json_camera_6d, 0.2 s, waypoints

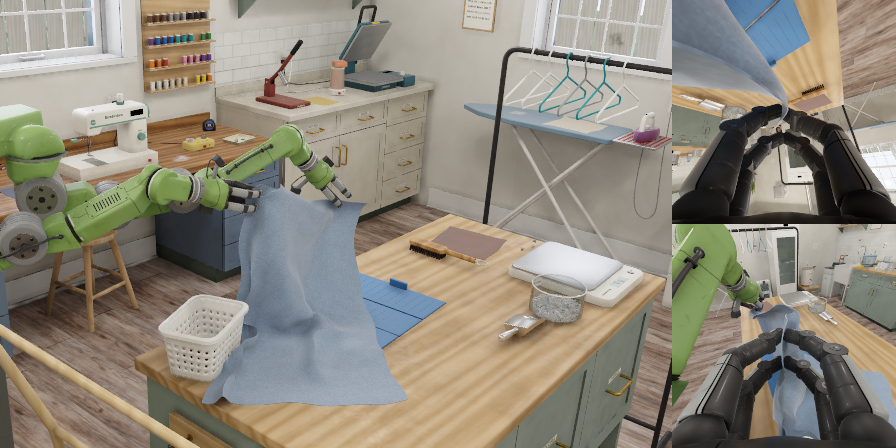R -199 -63 1899, 79 10 60, 53 36 -76, 0, tips 19 -5 148, 18 6 146, -18 4 146, -18 -5 147. L 17 -75 2191, 57 57 59, -35 -48 81, 0, tips 16 2 146, 18 -8 147, -18 -4 147, -18 5 147. Camera 1924, 5 -93 -36
{"right": {"position": [-0.199, -0.063, 1.899], "rotation": [0.298, -0.925, -0.234, 0.531, 0.365, -0.765], "gripper": 0.000, "thumb": [0.019, -0.005, 0.148], "index": [0.018, 0.006, 0.146], "middle": [-0.018, 0.004, 0.146], "ring": [-0.018, -0.005, 0.147]}, "left": {"position": [0.017, -0.075, 2.191], "rotation": [-0.744, 0.664, 0.076, -0.346, -0.480, 0.806], "gripper": 0.000, "thumb": [0.016, 0.002, 0.146], "index": [0.018, -0.008, 0.147], "middle": [-0.018, -0.004, 0.147], "ring": [-0.018, 0.005, 0.147]}}

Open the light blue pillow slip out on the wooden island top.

{"right": {"position": [-0.200, -0.061, 1.897], "rotation": [0.310, -0.919, -0.244, 0.519, 0.379, -0.766], "gripper": 0.000, "thumb": [0.018, 0.031, 0.121], "index": [0.018, -0.039, 0.110], "middle": [-0.018, -0.039, 0.110], "ring": [-0.018, 0.039, 0.109]}, "left": {"position": [0.042, -0.088, 2.191], "rotation": [-0.725, 0.641, 0.252, -0.235, -0.575, 0.784], "gripper": 0.000, "thumb": [0.018, -0.031, 0.123], "index": [0.018, 0.040, 0.108], "middle": [-0.018, 0.041, 0.109], "ring": [-0.018, -0.040, 0.109]}}
